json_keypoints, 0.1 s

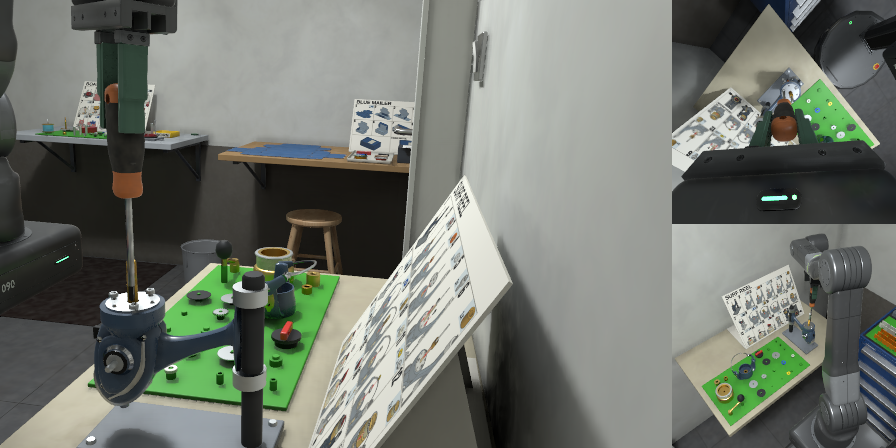R 484 -292 332, -3 -3 -100, -78 63 0, 31. Base. Camera 747 -768 373, -13 96 -25, 99 15 5
{"arm": {"points": [487.2, -288.5, 452.1, 503.6, -308.0, 332.1, 464.0, -275.9, 332.3]}, "base": [0.0, 0.0, 0.000]}

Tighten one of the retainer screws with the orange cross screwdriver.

{"arm": {"points": [485.5, -289.2, 452.3, 494.8, -294.5, 332.3, 474.4, -291.1, 332.4]}, "base": [-0.1, 0.0, 0.000]}
